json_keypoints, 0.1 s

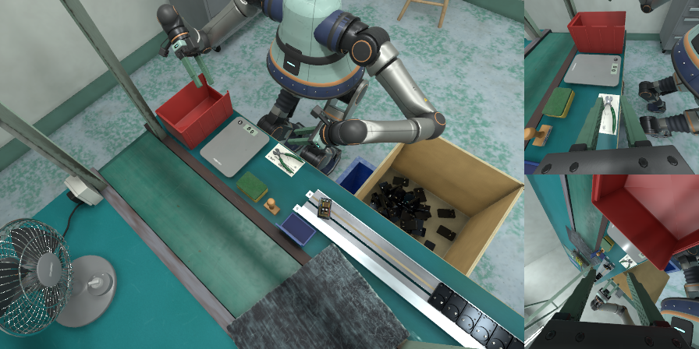R 436 -120 225, 23 79 -57, -76 -22 -61, 58. L 368 208 140, 13 -75 -65, -98 -19 2, 30. Camera 789 553 964, -27 -36 -89, -68 73 -9
{"right": {"points": [408.5, -214.5, 293.4, 465.6, -111.3, 248.5, 406.4, -128.5, 201.1]}, "left": {"points": [352.3, 297.4, 217.9, 343.5, 203.2, 139.9, 392.9, 212.6, 139.1]}}

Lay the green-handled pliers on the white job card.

{"done": true}
